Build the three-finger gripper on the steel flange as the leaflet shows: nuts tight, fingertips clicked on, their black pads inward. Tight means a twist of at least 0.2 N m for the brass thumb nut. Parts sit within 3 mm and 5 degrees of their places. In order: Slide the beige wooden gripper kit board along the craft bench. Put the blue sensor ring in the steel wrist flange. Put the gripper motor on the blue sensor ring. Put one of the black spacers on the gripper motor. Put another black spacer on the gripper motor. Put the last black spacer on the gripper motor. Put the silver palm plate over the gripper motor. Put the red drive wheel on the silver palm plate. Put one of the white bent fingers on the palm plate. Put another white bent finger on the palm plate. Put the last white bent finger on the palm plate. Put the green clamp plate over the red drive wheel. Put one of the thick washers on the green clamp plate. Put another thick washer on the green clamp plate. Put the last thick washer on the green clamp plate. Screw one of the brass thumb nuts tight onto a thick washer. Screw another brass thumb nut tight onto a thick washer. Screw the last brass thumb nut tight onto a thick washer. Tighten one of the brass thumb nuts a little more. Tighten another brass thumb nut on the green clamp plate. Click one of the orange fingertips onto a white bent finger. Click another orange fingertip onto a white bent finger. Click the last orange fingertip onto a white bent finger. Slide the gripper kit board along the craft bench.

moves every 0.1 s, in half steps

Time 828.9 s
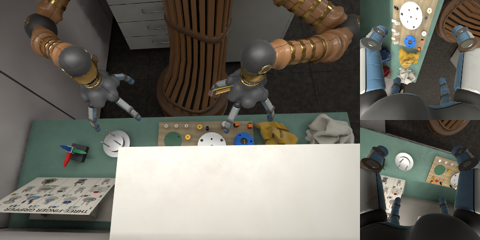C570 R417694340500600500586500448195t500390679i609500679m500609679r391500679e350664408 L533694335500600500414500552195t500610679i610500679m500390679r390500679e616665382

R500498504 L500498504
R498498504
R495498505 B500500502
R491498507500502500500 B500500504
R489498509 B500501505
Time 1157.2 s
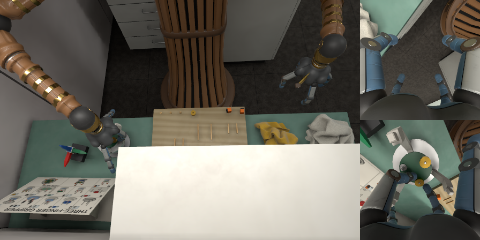C570 R398746319501600500598499520030t500476678i636500666m500525678r358500661e333631389 L613753380500600500400500502150t500585679i585500679m500416679r416500679e631688483

R500498502500408500500t500500501i511500491r495500495e506474487
R498498502498426500500t500504501m500496501
R500498502498450500500
R500498502500500500500t500506500m500495500
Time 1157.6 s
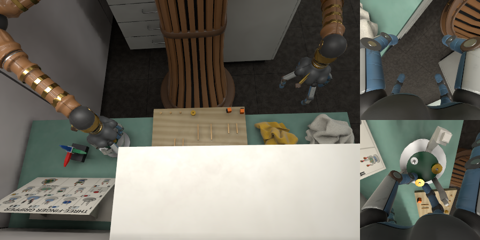C570 R398746319501600500578500562024t500478680i645500658m500522679r355500657e334627387 L613753380500600500400500502150t500585679i585500679m500416679r416500679e631688483

R500498502500558500500t500502499m500498499r499500500
R502498502500590500500t500506496i499500501m500494496r500500501e500520504
R501500504500596500500t500509494i495500504m500488493r505500505
R500500504500594500500t500512494i491500508m500485492r507500506e497526510
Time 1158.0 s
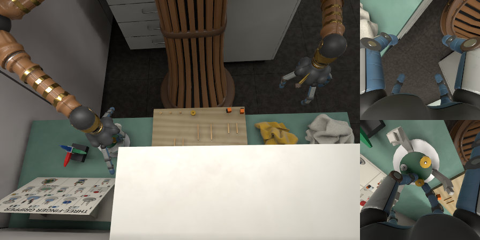C570 R398746319500600499600500501019t500480678i642500661m500519677r356500660e333631389 L613753380500600500400500502150t500585679i585500679m500416679r416500679e631688483

R500498504500594500500m499487493r508500507
R502498502500594500500i492500506r508500506e499522506
R502498502500594498500i492500506m500486493r508500506
R502498502500594498500i492500506r508500506
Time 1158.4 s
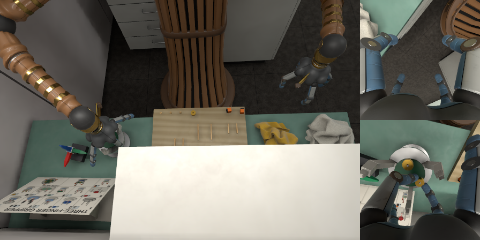C570 R398746319501600499575499434019t500481679i633500668m500519678r366500667e333637392 L613752380500600500400500502150t500585679i585500679m500416679r416500679e631688483

R502498502500594500500t500510494i493500505r508500505e501526506
R500498502500594500500i498500501
R502498502500586498500t500506496m500491495r501500501
R501498504500564498500t500502499i503500498m500498499r496500497e501522506
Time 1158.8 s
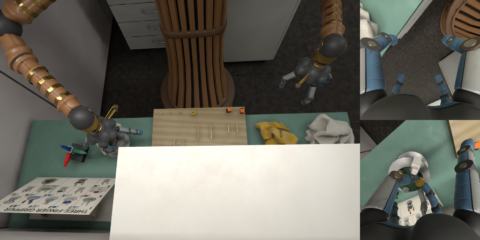C570 R398746319501600500524499403019t500480678i626500673m500519678r372500671e332644395 L613753380500600500400500502150t500585679i585500679m500416679r416500679e631688483

Rt500499500m500501500r496500497
R500498502500468502500m500501500
R500500502500422502500t500498500m500501499r495500497
R500500502500408500500t500497500m500502499e504470482
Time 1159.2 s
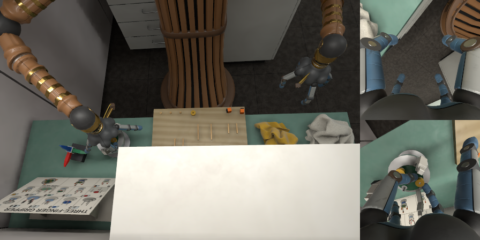C570 R398746319500600500547500412024t500478678i630500671m500522678r372500672e332642394 L613753380500600500400500502150t500585679i585500679m500416679r416500679e631688483

R500498502500406500500t500497500m500502500
R498496502500406500500m500502500r497500498
R500498502500406500500i507500495r494500496e504470484
R500498502500406500500t500499500i506500495m500501500r490500492
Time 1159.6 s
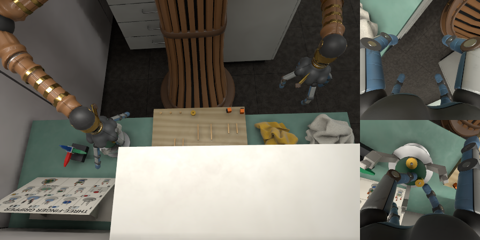C570 R398746319501600500594499465028t500476678i633500668m500524678r367500668e333635391 L613753380500600500400500502150t500585679i585500679m500416679r416500679e631688483

R500498502498406500500i506500496m500501501
R500500502498406500500i508500493r491500493e506476487
R500498502500406500500i510500492r491500492
R500498502500408500500i509500493r491500492
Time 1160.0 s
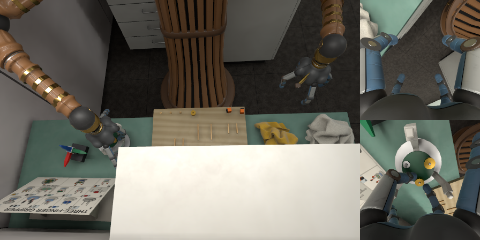C570 R398746319501600500593499537030t500475678i643500660m500525679r360500663e334630388 L613753380500600500400500502150t500585679i585500679m500416679r416500679e631688483

R500500502500424500500t500504500m500495500e505482489
R500498502498448500500
R500496502498472500500t500504500m500495500r496500496
Rt500501499m500498499
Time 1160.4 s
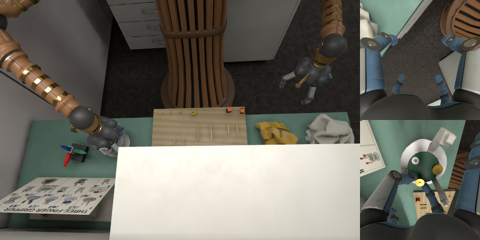C570 R398746319501600499575500566023t500478679i644500659m500521679r358500661e334627387 L613753380500600500400500502150t500585679i585500679m500416679r416500679e631688483

Rt500505497i500500499m500493496r498500498
Rt500509495i496500503m500487493r502500501
Rt500511494i493500506m500485492r505500504
R500498502500502500500i493500505r507500505
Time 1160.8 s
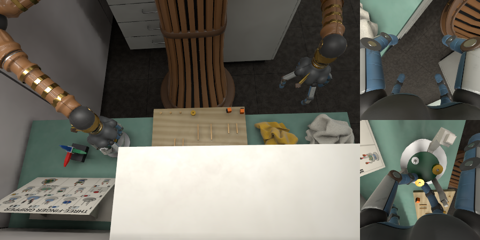C570 R398746319501600500575500566020t500479678i636500666m500519678r365500667e334627387 L613753380500600500400500502150t500585679i585500679m500416679r416500679e631688483

R500498502500530500500i495500504r505500503
R500498502500568500500i496500503r502500502e500512502
R500498502500588500500i494500504r499500499
R500498502500594500500i497500502r498500499
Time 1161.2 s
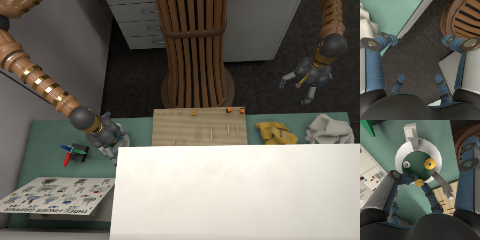C570 R398746319501600499598500520020t500479678i629500671m500519678r371500671e334629388 L613753380500600500400500502150t500585679i585500679m500416679r416500679e631688483

R500498502500594500500r501500501e499526506
R500498504500594500500i498500501r504500502
R500498504500594500500r501500500e499526508
R500498502500594498500
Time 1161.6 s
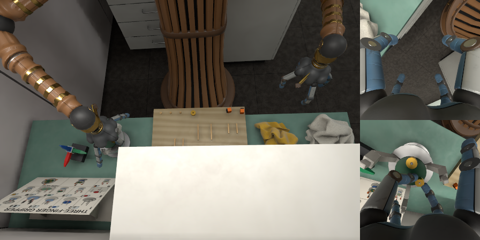C570 R398746319500600499586499449020t500479678i627500672m499519678r377500675e333635391 L613752380500600500400500502150t500585679i585500679m500416679r416500679e631688483

R500496502500594498500i497500502e501526506
R500496504500594500500
R500498504502594500500
R501498504500588500500t500506497i499500500m500490495r496500498e501528508
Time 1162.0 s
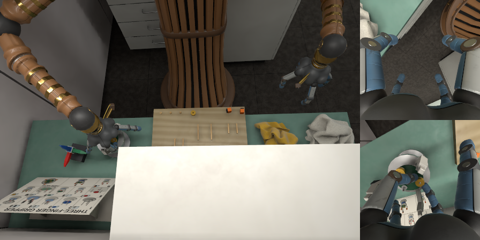C570 R398746319501600500531500405020t500479678i624500674m500520678r377500675e332642394 L613753380500600500400500502150t500585679i585500679m500416679r416500679e631688483

R501498504500564500500t500501500i501500499m500497499r499500499
Rt500499500m499500500r501500500
R500498502500470500500t500498500m499501500
R500500502500424500500t500497500m499501499r500500501e502474486
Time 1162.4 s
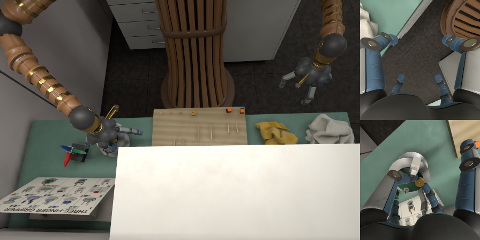C570 R398746319500600500530500405025t500478678i625500673m499522679r378500675e332643394 L613752380500600500400500502150t500585679i585500679m500416679r416500679e631688483

R500500502500406500500m500501499r499500500
R500498502500404500500t500499500i504500498m501502499r495500498e504468482
R500498502498406500500i510500494m501502500r490500494
R500498502500406500500t500499500i513500491r491500494
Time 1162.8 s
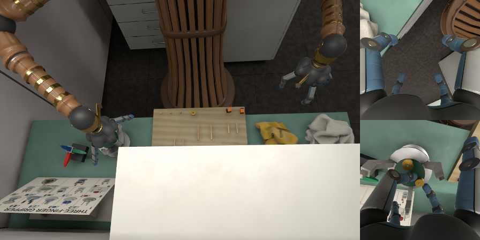C570 R398746319501600500586499449028t500476678i632500669m500524678r371500671e333637391 L613753380500600500400500502150t500585679i585500679m500416679r416500679e631688483

R500498502500406500500i509500493m500502501r486500490e506472483
R500498502498406500500t500499501i506500495r491500493
R500498502498406500500i507500494
R500498502500408500500i507500494r495500496e506476487
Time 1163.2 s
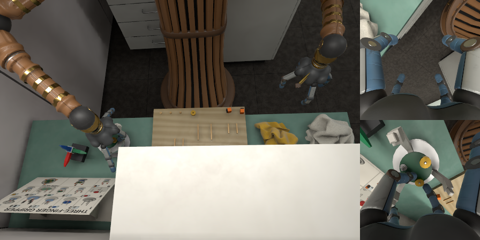C570 R398746319501600500598499520030t500475679i642500661m500525679r364500666e333631389 L613753380500600500400500502150t500585679i585500679m500416679r416500679e631688483

R500498502500408502500t500501500m500499500r490500491
R500498502500424502500t500505500m500495500
R502498502500450500500t500505500
R500498502500502500500t500505500i501500499m500495500e500496498
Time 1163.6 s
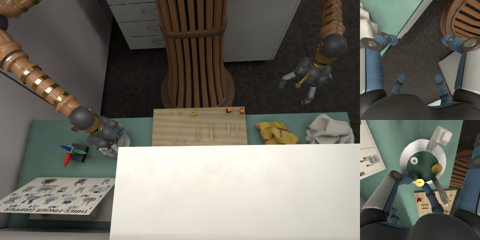C570 R398746319500600500579500562023t500478680i645500658m500521679r359500662e334627387 L613753380500600500400500502150t500585679i585500679m500416679r416500679e631688483

R500498502500558500500t500502499m500498499e498506504
R500498504500588498500t500505497i497500502m500494496r497500497
R500500504500596498500t500509494i492500506m500488493r501500500e497526510
R500500504500586500500t500512493i492500506m499486492r504500503
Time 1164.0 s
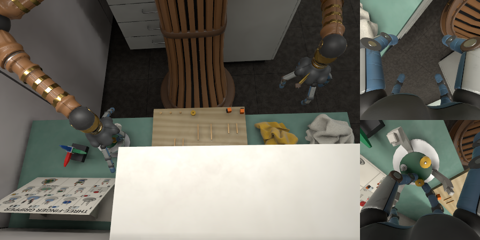C570 R398746319501600500600499502020t500479678i640500662m501519678r363500665e333631389 L613753380500600500400500502150t500585679i585500679m500416679r416500679e631688483

R500498502500550500500i492500506r505500504
R502498502i492500506r504500503
Ri492500505m498486493r502500502
Ri492500505r502500501
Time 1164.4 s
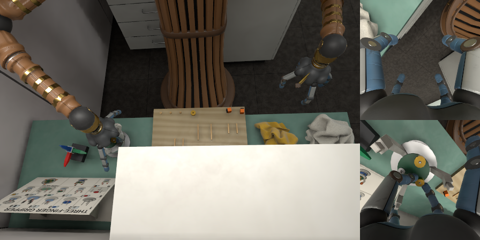C570 R398746319501600500599499488020t500480678i631500669m501519678r369500670e333633390 L613752380500600500400500502150t500585679i585500679m500416679r416500679e631688483

R501498504500508500500i492500505r502500501
R501498504500544500500i492500504
R500498502500580500500i492500504e502520502
R500498502500594500500i493500504m500486493
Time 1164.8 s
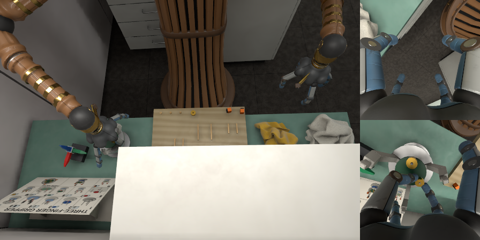C570 R398746319501600500586499449020t500480678i621500674m500519678r375500674e333635391 L613752380500600500400500502150t500585679i585500679m500416679r416500679e631688483

R500498502500594500500
R502498502500594500500i496500503m499486492r496500497e501526506
R500498504500596500500
R502498502500588500500t500507497i499500500m498490495r497500498
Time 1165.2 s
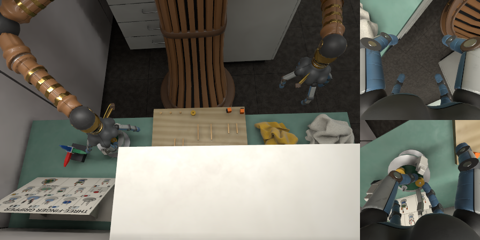C570 R398746319500600499531499405020t500480678i617500677m502520678r377500675e332641393 L613753380500600500400500502150t500585679i585500679m500416679r416500679e631688483

R502498502500564498500t500502499i501500499m499498499r498500499e501522506
Rt500499500m499500500r498500499
R498498502500470500500t500498500m499501500
R498498502500424502500t500497500m499502500
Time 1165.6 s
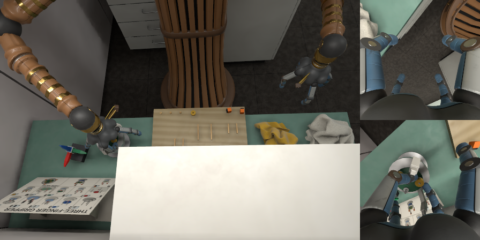C570 R398746319501600500530500405024t500478679i618500676m501521679r375500674e332643394 L613753380500600500400500502150t500585679i585500679m500416679r416500679e631688483

R498500502500406502500t500497500m499502500e502468484
R500500504500404500500i504500498m500503500r497500498
R500498502500406500500i514500492m499502500r490500494e504470484
R500498502500406500500t500499500i517500490m499502500r485500489
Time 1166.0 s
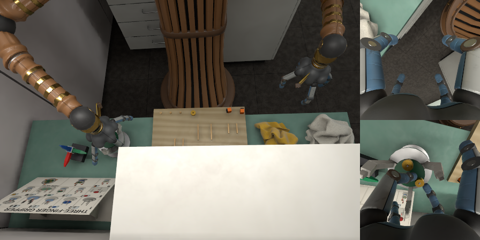C570 R398746319500600500586500449029t500476678i626500671m501524678r370500671e333636391 L613752380500600500400500502150t500585679i585500679m500416679r416500679e631688483

R500498502500406500500i516500490r489500492e504472486
R500498502500406500500i513500491r490500492
R500498502498406500500i510500492r492500493e506476487
R500498502498408500500i507500494
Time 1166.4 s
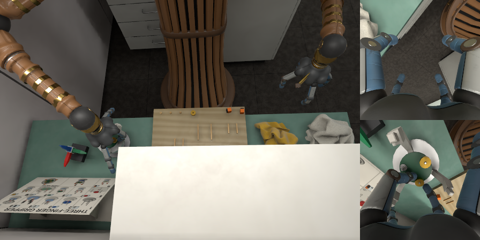C570 R398746319501600500598499520030t500475678i642500660m500525679r357500660e334630388 L613753380500600500400500502150t500585679i585500679m500416679r416500679e631688483

R500498502500408500500i505500496r496500496
R500498502500424500500t500504500m500496500e508484487
R500498502500450500500
R500498502500502500500t500504500m500495500
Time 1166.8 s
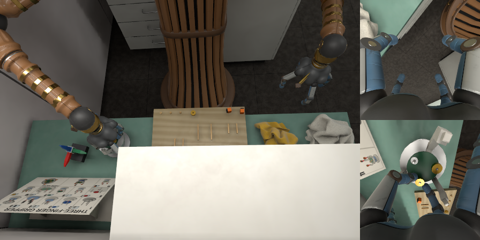C570 R398746319501600500578499562024t500478679i647500657m500522679r355500658e335627386 L613753380500600500400500502150t500585679i585500679m500416679r416500679e631688483

R500500504500558500500m500495500e500514502
R500498504500588500500t500501499i499500501m500498499r500500501
R500498502500596500500t500506497i497500503m500493496r503500503
R500500502500586500500t500510494i493500506m498487492r508500506e497522508
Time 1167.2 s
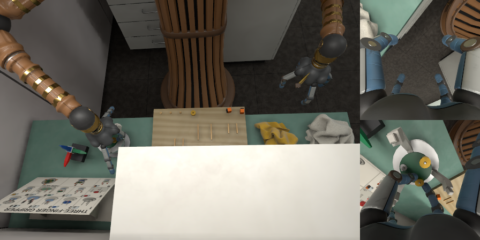C570 R398746319501600500600499502020t500479678i645500659m501519678r356500659e334631389 L613752380500600500400500502150t500585679i585500679m500416679r416500679e631688483

R500500502500550500500t500511494i491500508m498486491r508500506
Rt500510495i492500506m497486492r508500506
Ri492500506r508500506
Ri494500505r508500505
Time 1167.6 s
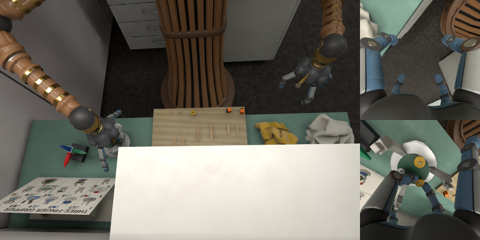C570 R398746319500600500599500488019t500480678i631500670m502519677r367500667e333632389 L613752380500600500400500502150t500585679i585500679m500416679r416500679e631688483

R500498502500510500500r508500505
R500498502500544500500i499500500r508500505
R500498502500578500500i498500501m495487493r508500505e499520506
R502498502500592500500i495500503r508500504
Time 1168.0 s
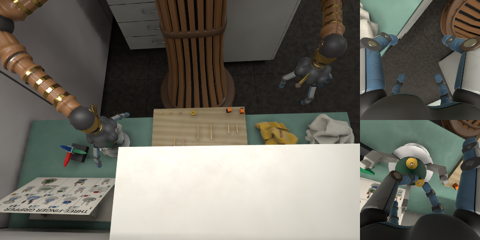C570 R398746319500600500586500450019t500481678i628500671m503519677r377500673e333635390 L613752380500600500400500502150t500585679i585500679m500416679r416500679e631688483

R500498502500594500500i494500504r509500504
R500498502498596500500e499530512
R500498502500596500500
R500498502500588498500t500506497i500500499m496491495r501500501e501526508
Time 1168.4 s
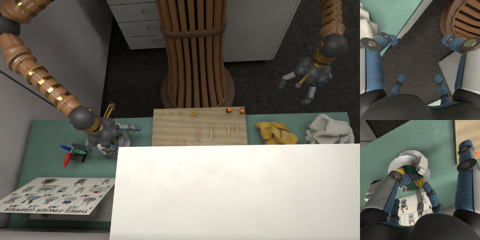C570 R398746319501600500531500405019t500481678i623500675m504519677r384500676e332641393 L613753380500600500400500502150t500585679i585500679m500416679r416500679e631688483

R500498502500564500500t500501499i501500499m498498499r499500499
Rt500499500i502500499m498501500r498500499
R500498502500470500500t500499500m498501500
R498498502498424500500t500498500m498502500
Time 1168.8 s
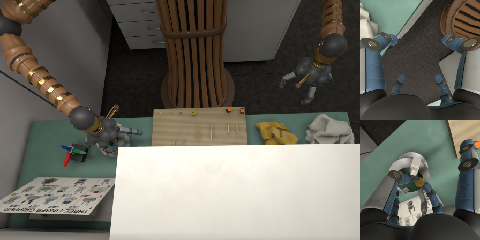C570 R398746319500600500530500405023t500479678i625500673m504521678r382500675e333643394 L613753380500600500400500502150t500585679i585500679m500416679r416500679e631688483

R498498502498408500500t500498500m499502500e504468482
R500498502500406500500
R500498502500406500500
R500500504500406500500t500499500i507500495m499501500r491500495e504474486
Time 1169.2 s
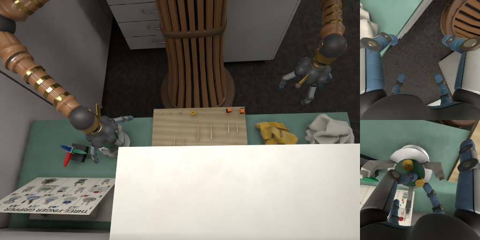C570 R398746319501600500586499449026t500477678i625500673m503522678r382500675e333636391 L613753380500600500400500502150t500585679i585500679m500416679r416500679e631688483

R500498502498406500500i511500493m498502500r482500490
R500498502498406500500t500498501i512500492m498502501r481500488e506472485
R500498502500406500500i512500491m498502501r487500491
R500498502500406502500r490500493
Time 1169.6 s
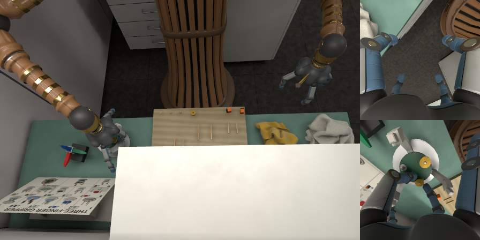C570 R398746319501600500598499519030t500475679i640500663m501525679r361500663e334630388 L613753380500600500400500502150t500585679i585500679m500416679r416500679e631688483

R500498502500406502500t500501500i508500493m499499500r491500494e508478485
R500498502500424500500t500505500m500495500
R500498500498450500500t500505500
R500500504500502500500t500505500m500495500
